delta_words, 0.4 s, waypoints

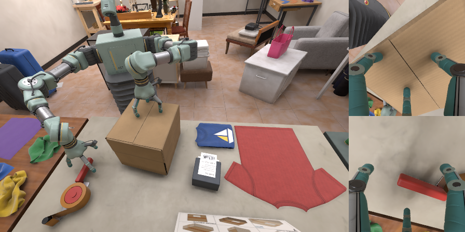R -512 709 407, 1 100 0, -23 0 -97, 142, tips 0 -82 146, 71 41 146, -71 41 147. L -165 514 572, -1 100 0, 95 1 -31, 111, tips 0 64 147, 55 -32 146, -55 -32 147. Base. Camera 1561, -5 71 70, 100 7 0

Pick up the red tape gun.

R down 12 away 1t500500500i500500500m500500499 L right 1 down 7 tipaway 0 open 1t500501499i499500500m501499501 B500500500
